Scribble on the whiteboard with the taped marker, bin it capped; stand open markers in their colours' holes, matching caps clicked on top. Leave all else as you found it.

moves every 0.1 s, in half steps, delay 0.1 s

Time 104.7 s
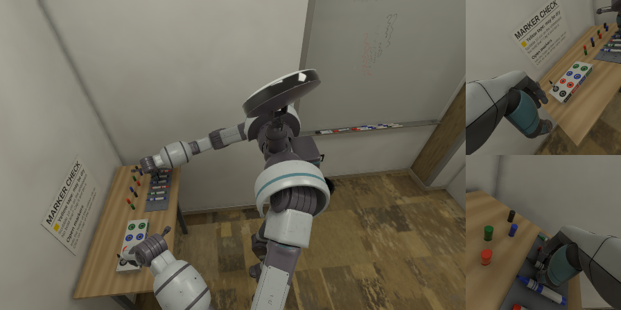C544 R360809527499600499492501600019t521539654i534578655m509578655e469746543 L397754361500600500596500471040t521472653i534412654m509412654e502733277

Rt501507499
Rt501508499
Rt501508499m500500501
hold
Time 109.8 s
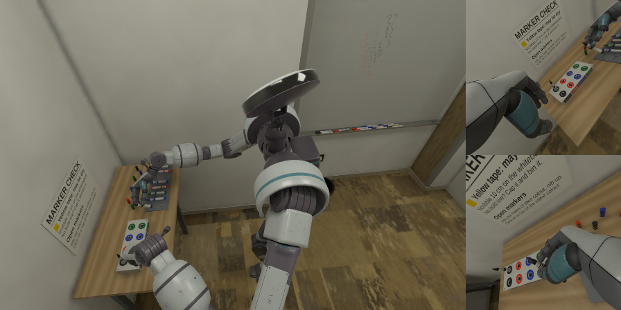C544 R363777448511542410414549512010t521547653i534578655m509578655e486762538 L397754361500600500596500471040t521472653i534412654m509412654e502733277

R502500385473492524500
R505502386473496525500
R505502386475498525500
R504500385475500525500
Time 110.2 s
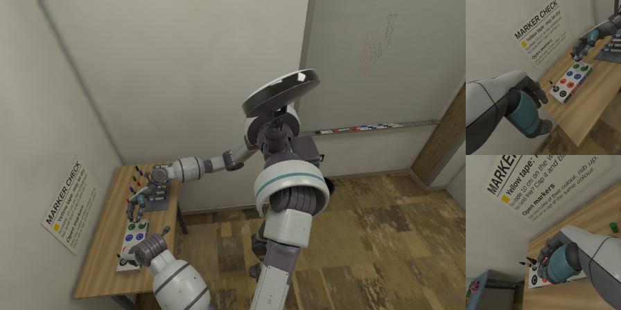C544 R364776424511525404406534498010t521547653i534578655m509578655e489772522 L397754361500600500596500471040t521472653i534412654m509412654e502733277

R504500385476502527500
R507506386478504526500
R508516388479506528500e517528412
R507528396479508528500e510518432
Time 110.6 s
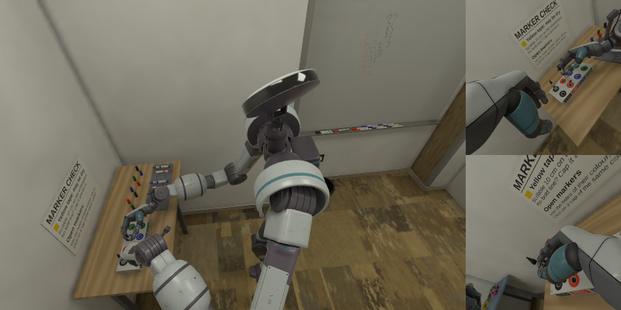C544 R365775399506510401401514495010t521547653i534578655m509578655e492780502 L397754361500600500596500471040t521472653i534412654m509412654e502733277

R505542436484508519500e512514448
R502542478490506513500e520514451
R501528497494504507500e517510466
R502512499
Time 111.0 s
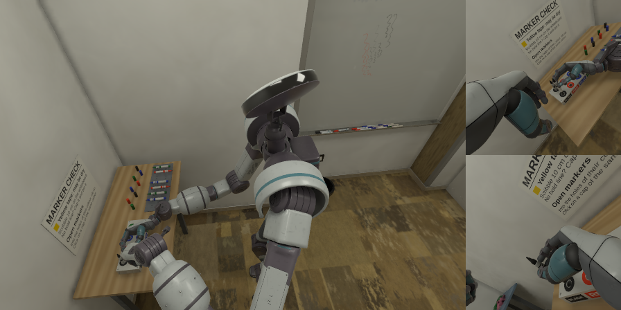C544 R365783388501501400400500499010t521547653i534578655m509578655e495783489 L397754361500600500596500471040t521472653i534412654m509412654e502733277

hold
R500502500
hold
hold
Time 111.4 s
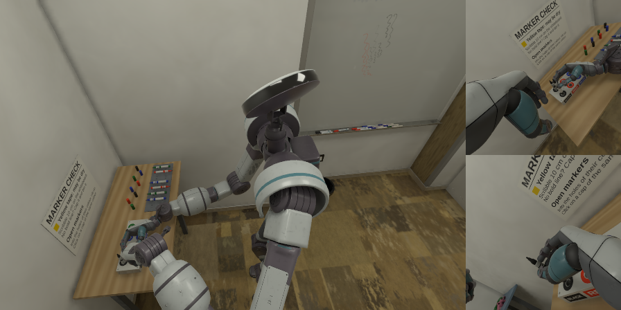C544 R365783388501500400400500499010t521547653i534578655m509578655e496783487 L397754361500600500596500471040t521472653i534412654m509412654e502733277

R498498501
hold
hold
hold
R501500497501500497500e494496513
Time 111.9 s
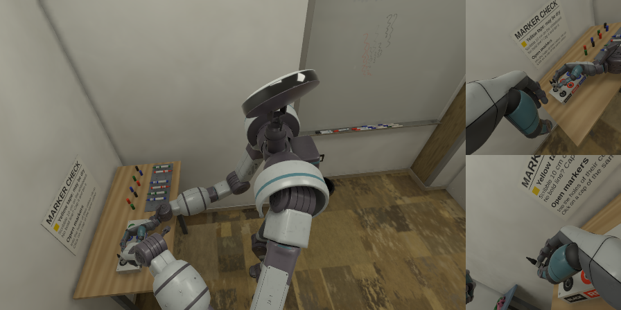C544 R365783388501500400400500499010t521547653i534578655m509578655e495783487 L397754361500600500596500471040t521472653i534412654m509412654e502733277

R503502497e490494523
R502506499e491494521
R501510502e494496513
R500508500e497498503
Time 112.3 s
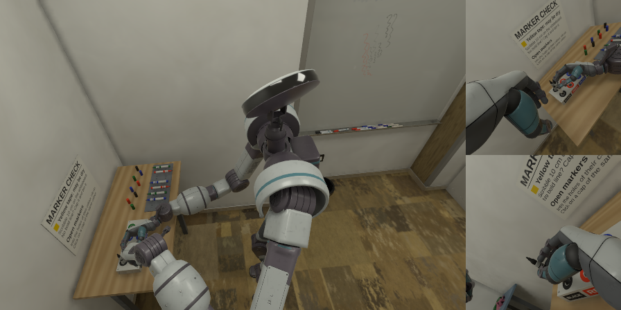C544 R366784387501500400400501499010t521547653i534578655m509578655e494782491 L397754361500600500596500471040t521472653i534412654m509412654e502733277

R500510500e501500497
R502514499e503502492
R500514500e503502492
R500516500e504502488
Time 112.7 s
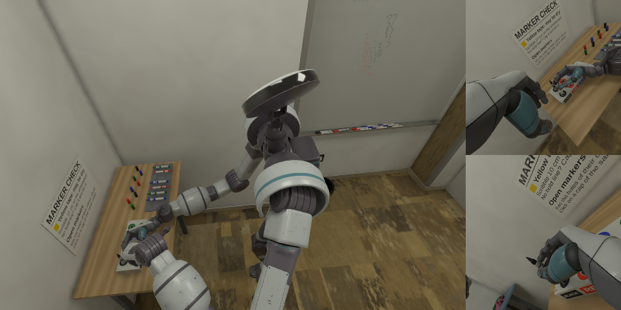C544 R366786387501500400400501499010t521547653i534578655m509578655e494782491 L397754361500600500596500471040t521472653i534412654m509412654e502733277

R500522500502500499500e504504488
R499524498508500499500e496498506
R500522500514500499500
R499516503513500501500
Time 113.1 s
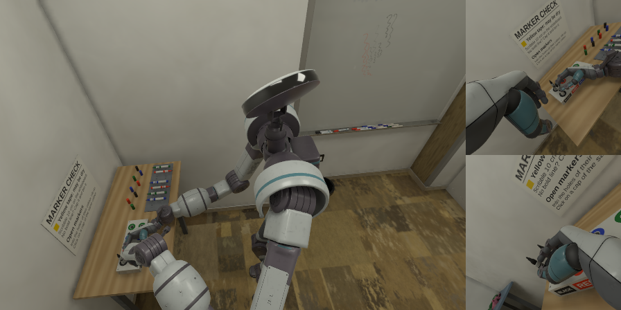C544 R366792387501504400400501499010t521547653i534578655m509578655e494783489 L397754361500600500596500471040t521472653i534412654m509412654e502733277

R501516502511500500500
hold
hold
hold
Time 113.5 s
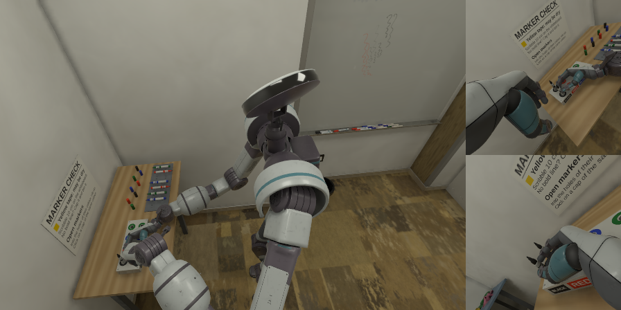C544 R366794388501510401400501499009t521548653i534578655m509577654e492781494 L397754361500600500596500471040t521472653i534412654m509412654e502733277

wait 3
Rt500503499i500498499m500498499
Rt501500500i500499500m500499500
Rt500499500i500501500m500501500
hold
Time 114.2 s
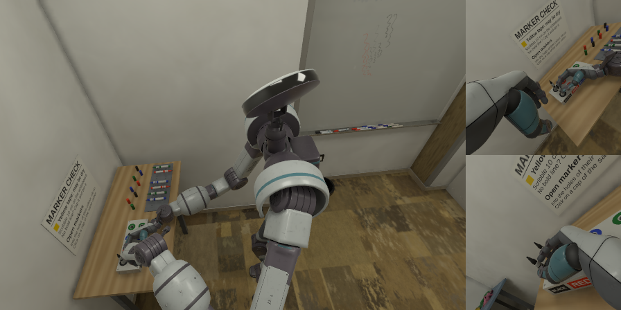C544 R366794387501511401400501499010t521547653i534578654m509577654e492781494 L397754361500600500596500471040t521472653i534412654m509412654e502733277

Rt500499500i500502500m500502500
Rm500502500
Rt500495500i500505500m500505500
Rt500488500i500508500m500508500
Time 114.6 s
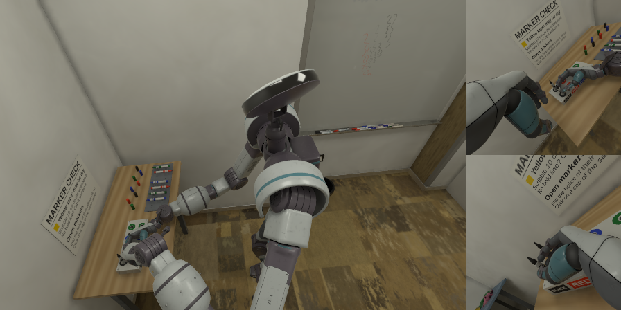C544 R366794387501511401400501499013t521546653i534580655m509579654e492781494 L397754361500600500596500471040t521472653i534412654m509412654e502733277

Rt500488500i500506500m500506500
Ri500502500m500502500
Ri500499500m500499500
Ri500497500m500498500
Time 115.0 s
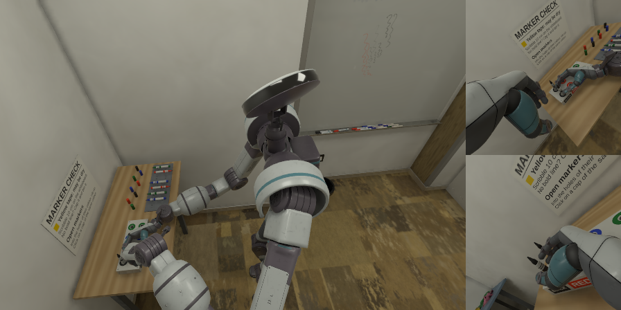C544 R366794387501511401400501499032t521534653i534586655m509586654e492781494 L397754361500600500596500471040t521472653i534412654m509412654e502733277

R501500502m500498500
hold
R500490511
R499472524501498502500
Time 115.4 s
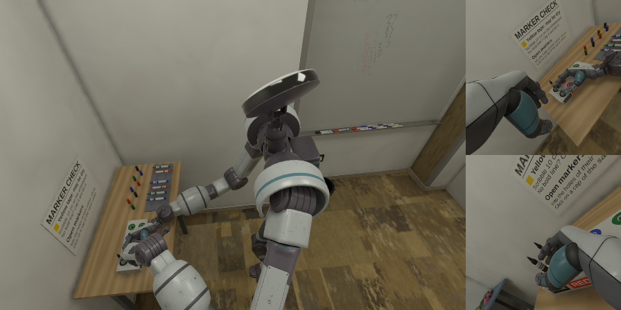C544 R366794388501511401400501499030t521533653i534584655m509584654e492781494 L397754361500600500596500471040t521472653i534412654m509412654e502733277

R498460544505492507500
R499458565511484513500
R500466577518478519500
R502474577520476522500
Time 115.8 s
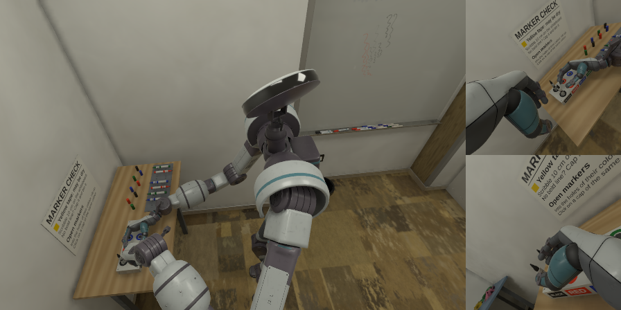C544 R366787397506515401400497494030t521533653i534584655m509584654e490779503 L397754361500600500596500471040t521472653i534412654m509412654e502733277

R501484575520476522500
R501488575519474521500e472468554
R503488574521474520500
R504492576521474522500
